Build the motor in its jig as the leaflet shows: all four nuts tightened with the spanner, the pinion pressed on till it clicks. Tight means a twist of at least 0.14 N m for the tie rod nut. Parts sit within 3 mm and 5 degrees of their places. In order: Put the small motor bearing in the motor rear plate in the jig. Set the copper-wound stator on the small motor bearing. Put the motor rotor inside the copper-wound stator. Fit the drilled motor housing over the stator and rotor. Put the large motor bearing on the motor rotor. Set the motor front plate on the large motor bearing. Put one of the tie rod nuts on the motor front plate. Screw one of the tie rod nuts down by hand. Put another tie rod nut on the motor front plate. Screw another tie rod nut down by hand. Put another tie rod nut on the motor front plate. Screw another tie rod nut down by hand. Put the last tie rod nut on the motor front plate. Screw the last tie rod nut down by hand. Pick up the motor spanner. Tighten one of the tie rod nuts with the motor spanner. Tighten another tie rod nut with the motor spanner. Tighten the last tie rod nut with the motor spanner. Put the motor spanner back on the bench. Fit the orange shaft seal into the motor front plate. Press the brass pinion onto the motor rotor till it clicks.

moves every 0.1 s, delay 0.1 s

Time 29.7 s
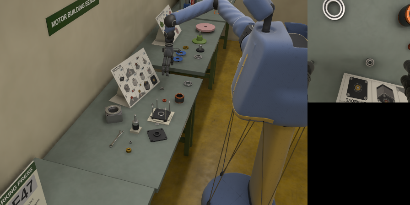C535 R528787787501600496468496405152t500408677i515590678m485590678e618679844

R500496498502499501500e497496498
R499496497502500501500
R500497498502500500500
R501498498
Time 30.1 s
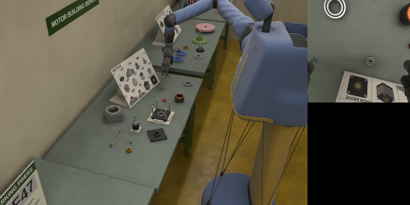C535 R527786786500600499468499405152t500408677i515590678m485590678e616676843

R500498498501500500500
hold
R501498499
hold
R501498499
hold
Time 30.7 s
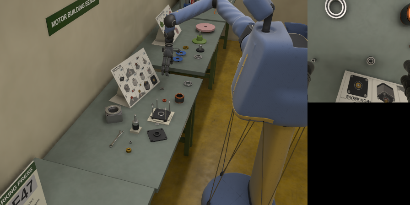C535 R527786786500600500468500405152t500408677i515590678m485590678e615676843

hold
hold
hold
R502497498
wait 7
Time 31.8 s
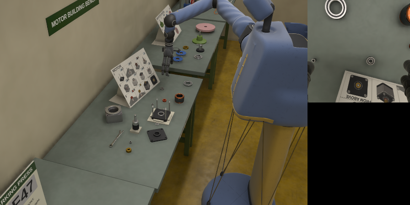C535 R527785786500600500468500405152t500408677i515590678m485590678e615676843

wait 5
R500489498t500506500i500494500m500494500
R498483496t500512500i500488500m500488500e500492499
R495494494501500500500t500511500i500489500m500489500
R491513492t500509499i500490499m500490499
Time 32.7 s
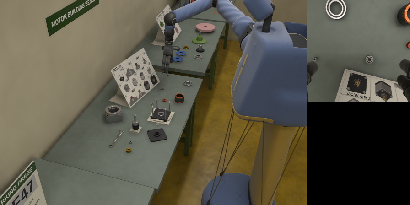C535 R526782785500600500468500405141t500417677i515581679m485581679e615674843

R488531491t500507499i500489499m500489499
R486541490501500500500t500506500i500489500m500489500
R487545489502500500500t500506500i500488500m500488500e471512492
R488543489t500507500i500488500m500488500e472512491
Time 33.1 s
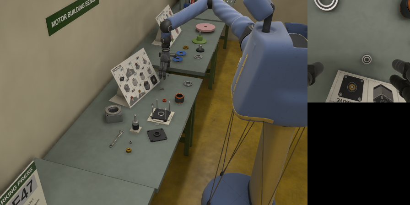C535 R521796782501600502468502405119t500426677i515568678m485568678e605676840

R490539491501500501500t500508500i500488500m500488500e477514492
R492535492t500508500i500488500m500488500e481515493
R494530494t500509500i500488499m500488499
R496525495t500509500i500488494m500488494
